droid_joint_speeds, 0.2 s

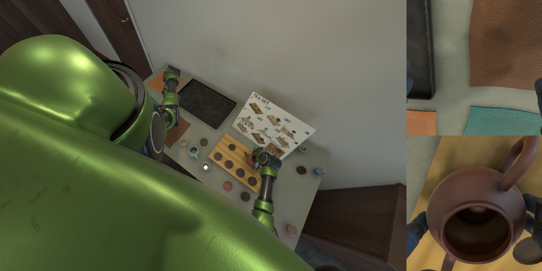R joints -16 -4 89 15 -47 155, 476 -87 58, 0 0 -100, -83 -55 0, 90, tips 0 -53 146, 12 55 147, -12 55 147. L joints 41 32 53 -28 -115 -46, 443 595 141, 0 0 -100, -100 0 0, 126, tips 0 75 145, 12 -74 147, -12 -74 147. Torso joints 764. Base. Head 37 65. Camera 82 39 967, 33 25 -91, 61 -80 0

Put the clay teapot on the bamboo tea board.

[0.00, 0.00, -0.01, 0.00, 0.01, 0.00, 0.27, 0.000, -0.080, 0.000, 0.000, 0.069, -0.003, 0.000, 0.070, -0.003, 0.00, 0.00, 0.00, 0.00, 0.00, 0.00, 0.00, 0.000, 0.000, 0.000, 0.000, 0.000, 0.000, 0.000, 0.000, 0.000, 0.000, 0.000, 0.000, 0.00, 0.00, 0.00]
